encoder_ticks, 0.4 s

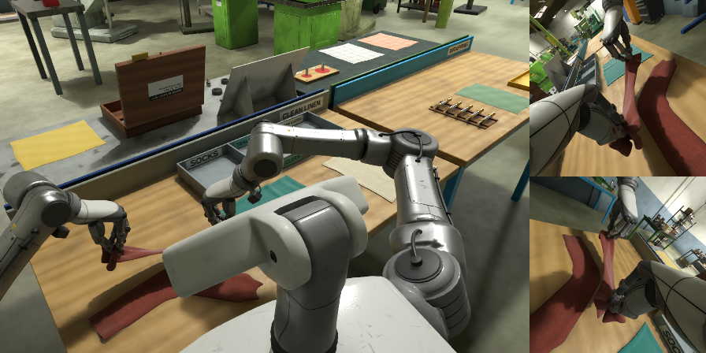R joints 74 59 -60 111 -97 60 -165, 543 -65 122, 0 0 -100, 59 81 0, 0, tips 17 44 135, 26 55 136, 5 54 136, -11 51 132. L joints 48 52 -23 119 86 -85 -7, 587 180 124, 0 0 -100, -34 94 0, 0, tips 17 -41 135, 26 -53 135, 9 -54 136, -11 -52 132. Torso joints 655. Base. Camera -125 123 755, 74 -34 -58, -43 -90 -1
2887,2714,1370,3308,942,2736,173,0,17,44,135,26,55,136,5,54,136,-11,51,132,2590,2640,1781,3401,3032,1079,1970,0,17,-41,135,26,-53,135,9,-54,136,-11,-52,132,655,0,0,2048

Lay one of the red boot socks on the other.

2878,2711,1364,3338,913,2732,208,0,22,81,116,20,36,127,6,41,129,-11,51,132,2560,2648,1783,3435,3020,1091,1979,0,22,-80,116,19,-33,125,6,-43,130,-11,-52,132,655,0,0,2048
